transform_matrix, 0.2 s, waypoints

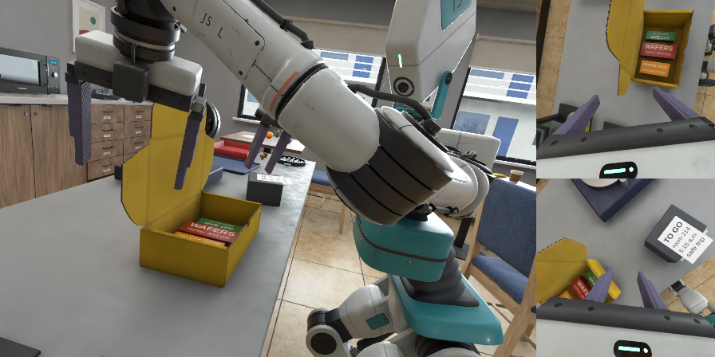R 425 12 148, 30 -4 -95, -73 -65 -20, 56. L 538 394 199, 24 -28 -93, -94 -29 -16, 124. Base. Camera 286 770 319, 14 -96 -25, -97 -18 14
right matrix: 0.612 -0.733 0.298 0.425 -0.759 -0.650 -0.041 0.012 0.224 -0.201 -0.954 0.148; gripper: 0.056
left matrix: 0.224 -0.943 0.245 0.538 -0.915 -0.290 -0.280 0.394 0.335 -0.161 -0.928 0.199; gripper: 0.124
base: 0.000 0.000 0.000

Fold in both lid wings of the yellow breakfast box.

right matrix: 0.429 -0.866 0.257 0.469 -0.903 -0.414 0.112 0.008 0.009 -0.280 -0.960 0.173
left matrix: 0.139 -0.978 0.153 0.545 -0.946 -0.177 -0.273 0.395 0.294 -0.106 -0.950 0.202; gripper: 0.092
